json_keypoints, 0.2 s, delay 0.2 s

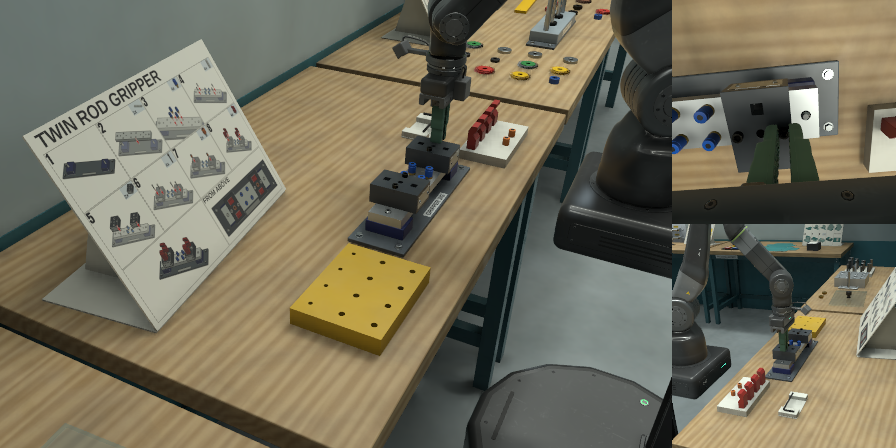R 411 75 95, 0 0 -100, 0 -100 0, 9. Base. Camera 53 1173 616, 39 -75 -53, -88 -47 1
{"arm": {"points": [411.1, 74.6, 214.7, 411.1, 88.9, 94.7, 411.1, 60.2, 94.7]}, "base": [0.0, 0.0, 0.000]}

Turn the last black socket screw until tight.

{"arm": {"points": [411.9, 74.1, 215.2, 419.6, 80.3, 95.2, 403.9, 67.8, 95.2]}, "base": [0.1, -0.2, 0.000]}
